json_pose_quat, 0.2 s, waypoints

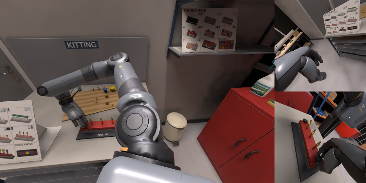R 455 -361 932, 1 1 -100, -86 51 0, 26, tips 17 25 124, 26 69 124, 6 68 125, -13 40 66. L 450 301 1129, 0 0 -100, -96 29 0, 32, tips 17 -22 124, 26 -71 124, 6 -71 124, -13 -40 67. Base. Head -77 36. Camera 70 -85 1415, 18 -78 -59, -98 -22 0
{"right": {"position": [0.455, -0.361, 0.932], "rotation": [0.006, -0.493, 0.870, 0.005], "gripper": 0.026, "thumb": [0.017, 0.025, 0.124], "index": [0.026, 0.069, 0.124], "middle": [0.006, 0.068, 0.125], "ring": [-0.013, 0.040, 0.066]}, "left": {"position": [0.450, 0.301, 1.129], "rotation": [0.000, 0.596, -0.803, 0.002], "gripper": 0.032, "thumb": [0.017, -0.022, 0.124], "index": [0.026, -0.071, 0.124], "middle": [0.006, -0.071, 0.124], "ring": [-0.013, -0.040, 0.067]}, "base": [0.000, 0.000, 0.000], "head": [-1.349, 0.636]}

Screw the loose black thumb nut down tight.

{"right": {"position": [0.455, -0.361, 0.931], "rotation": [-0.001, -0.578, 0.816, -0.001], "gripper": 0.020, "thumb": [0.017, 0.029, 0.124], "index": [0.026, 0.065, 0.124], "middle": [0.006, 0.064, 0.125]}, "left": {"position": [0.451, 0.301, 1.129], "rotation": [0.003, 0.592, -0.806, 0.000], "gripper": 0.033, "middle": [0.006, -0.072, 0.124], "ring": [-0.013, -0.040, 0.066]}}
